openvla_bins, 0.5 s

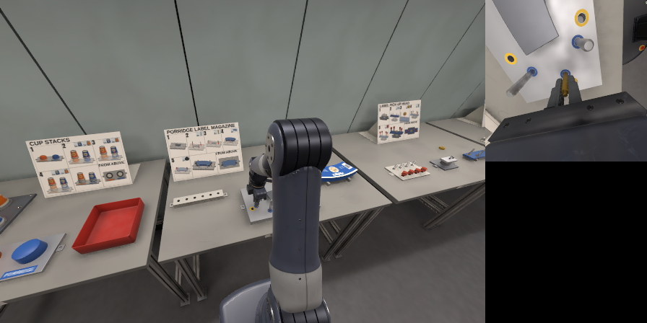R 64 189 766, 0 77 63, 24 61 -75, 11. Base. Head -14 39. Camera 1553, 0 -78 -63

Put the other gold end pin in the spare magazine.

128 131 130 128 128 128 0 128 128 128 128 128
